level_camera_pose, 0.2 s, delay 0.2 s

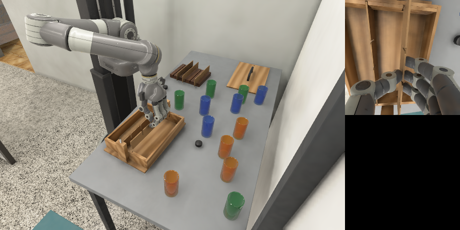R -77 628 690, 4 99 -16, 86 -12 -50, 0, tips 0 -11 174, 30 10 178, 0 9 178, -30 9 178. Base. Camera 741, 0 66 75, 100 0 0
R481657423504599484586488450000t500500500i500500500m500500500r500500500 B500500500

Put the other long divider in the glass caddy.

R481659423504598481586487450000t500520489i500486494m500487495r500488495
